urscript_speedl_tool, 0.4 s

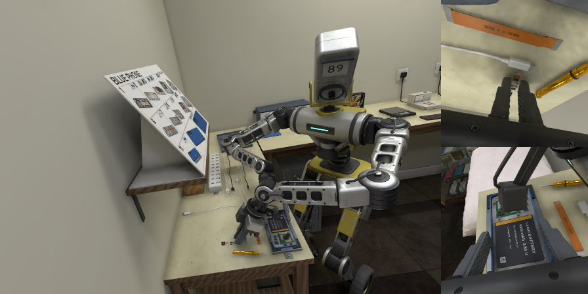R 108 579 589, 2 57 -82, -100 0 -3, 68. L -39 594 542, -54 84 -3, 7 0 -100, 12. Base. Camera 612, -7 41 91, 99 17 0

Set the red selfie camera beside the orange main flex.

speedl(in_tool([0.000, 0.000, 0.000, 0.00, 0.00, 0.00]), a=5) # right
rq_move(97) # right
speedl(in_tool([-0.004, 0.001, -0.002, 0.00, 0.00, 0.00]), a=5) # left
rq_move(220) # left
set_base([0.000, 0.000, 0.000])
